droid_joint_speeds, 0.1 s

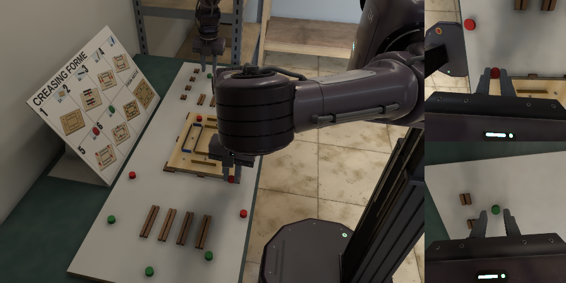R joints 90 46 -112 67 -70 8 22, 561 -371 52, 0 0 -100, -100 0 0, 30. L joints 100 38 -122 119 -64 -5 73, 380 148 60, 0 0 -100, 100 -6 0, 17. Torso joints 778. Base. Camera 295 738 733, 16 -72 -68, -98 -22 0

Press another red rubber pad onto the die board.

[0.00, 0.00, 0.00, 0.00, 0.00, 0.00, 0.00, 0.73, 0.11, -0.34, 0.18, -0.03, -0.10, 0.20, -0.38, 1.00, 0.000, 0.000, 0.000, 0.00]
